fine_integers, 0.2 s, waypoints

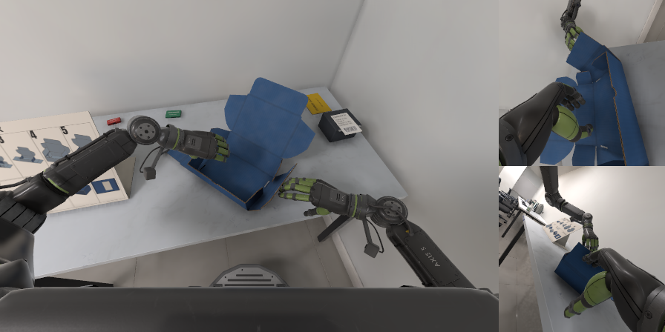R 324 -135 892, 22 62 -75, 26 71 66, 96, tips 15 -12 123, 21 106 124, 5 107 125, -13 106 122, -28 105 102. L 470 112 925, 40 -20 -89, 21 97 -13, 44, tips 15 -18 124, 21 -77 125, 4 -76 125, -12 -77 122, -27 -79 109. Base. Head 0 55. Camera 93 0 1418, 57 0 -82, 0 -100 0
32421,-13540,89191,4916,27899,10460,9600,1509,-1200,12308,2076,10591,12412,454,10669,12518,-1252,10640,12151,-2824,10453,10214,47003,11224,92461,2399,26845,-2395,4360,1511,-1783,12413,2094,-7673,12527,393,-7614,12491,-1230,-7685,12151,-2739,-7930,10899,0,0,0,3,9615

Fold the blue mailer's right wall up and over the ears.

32428,-13619,89177,5092,27830,10477,9600,1491,-1210,12321,2094,10655,12396,398,10606,12486,-1215,10648,12190,-2824,10478,10225,52326,13040,90977,6488,25008,-4666,4372,1522,-1753,12417,2091,-7681,12526,388,-7700,12472,-1232,-7669,12148,-2744,-7914,10900,-52,-71,0,8,9613
